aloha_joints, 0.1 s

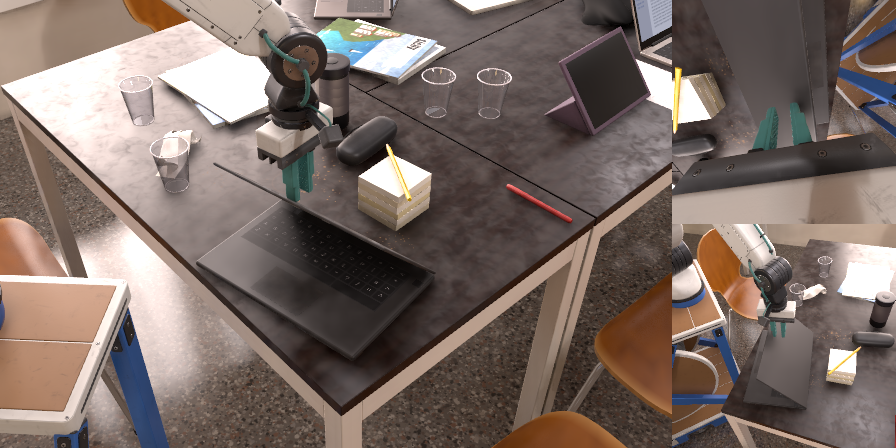R joints 63 21 114 0 44 -118, 473 -497 907, 0 0 -100, -82 58 0, 18. Camera -386 -624 1560, 76 7 -64, 7 -100 -2
[1.100, 0.365, 1.998, 0.001, 0.775, -2.057, 0.17]

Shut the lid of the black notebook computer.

[1.131, 0.371, 2.092, -0.003, 0.679, -2.084, 0.17]
